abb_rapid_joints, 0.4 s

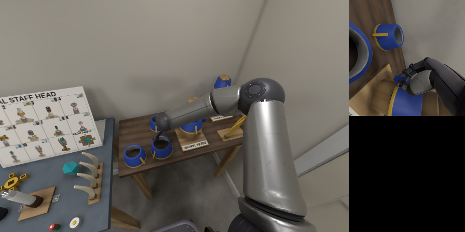R joints 122 26 40 108 -121 -65 78, 545 -141 115, 5 -50 -87, 100 6 2, 6, tips 13 28 104, 20 47 105, 6 47 105, -8 36 47. Torso joints 715. Base. Head -15 46. Camera 129 -22 628, 67 -18 -72, -26 -97 0
MoveAbsJ [121.9,25.8,40.2,107.9,-121.4,-65.3,77.6], vmax, fine, tool0;
g_MoveTo 6.4;
Set_thumb [13.5,28.0,103.7];
Set_index [19.9,46.8,105.2];
Set_middle [5.9,47.1,104.7];
Set_ring [-8.4,35.9,46.6];
Set_torso [714.5];
Set_base [0.0,0.0,0.0];
Set_head [-15.0,46.0];

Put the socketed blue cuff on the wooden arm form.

MoveAbsJ [121.1,25.5,39.9,107.6,-122.3,-65.1,78.4], vmax, fine, tool0;
g_MoveTo 0.0;
Set_thumb [19.6,66.1,80.7];
Set_index [15.7,26.0,94.4];
Set_middle [3.4,28.5,92.8];
Set_ring [-8.4,36.0,46.6];
